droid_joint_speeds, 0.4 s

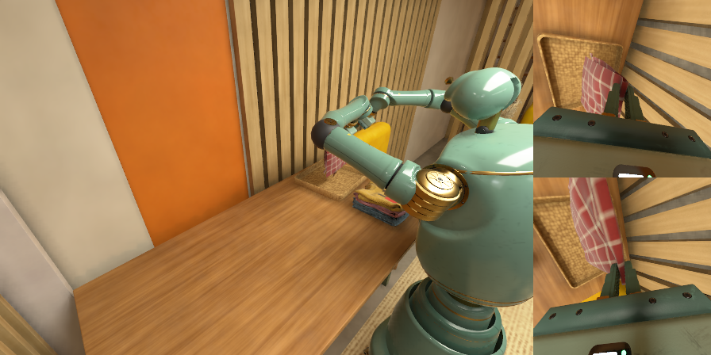R joints 118 31 -94 90 -124 77 -62, 663 -97 1051, 58 21 -78, 76 18 62, 11. L joints 120 17 -94 92 -143 103 146, 627 55 1052, 61 8 -79, 76 19 62, 11. Torso joints 232. Base. Camera -140 819 1477, 76 -42 -50, -51 -86 -6

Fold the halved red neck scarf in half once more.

[-0.08, -0.08, 0.02, -0.25, -0.02, -0.16, -0.09, 0.95, -0.06, -0.10, -0.02, -0.26, -0.08, -0.14, -0.06, 0.94, 0.000, 0.000, 0.000, 0.000]
